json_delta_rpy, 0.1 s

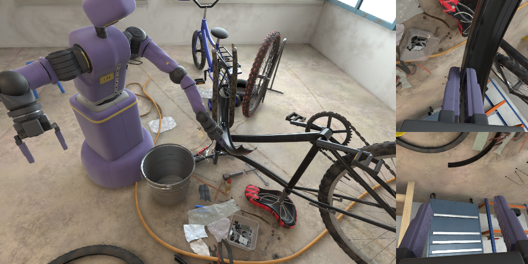R 406 -384 715, 45 -12 -88, 26 97 0, 68. L 588 245 369, 62 20 -76, 48 67 57, 5. Camera 941 -456 1158, -43 59 -68, 79 62 3

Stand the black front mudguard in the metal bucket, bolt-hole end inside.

{"right": {"position": {"x": 0.1, "y": 0.1, "z": 0.0}}, "left": {"position": {"x": -0.1, "y": 2.2, "z": 6.3}, "rotation": {"roll": -0.6, "pitch": 0.7, "yaw": 1.9}, "grip": 0.10}}
